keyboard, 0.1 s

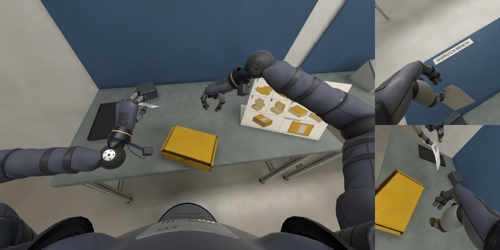R 104 370 389, 0 100 0, -91 0 41, 27, tips 15 26 125, 24 68 126, 6 68 126, -10 40 66, -21 39 60. L -170 332 372, 16 39 90, -7 92 -39, 23, tips 14 -27 124, 24 -66 125, 7 -65 125, -10 -40 66, -21 -39 60. Base. Head 0 52. Camera 606, 0 78 62, 100 0 0

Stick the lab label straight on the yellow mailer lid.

R> r9 L> r9
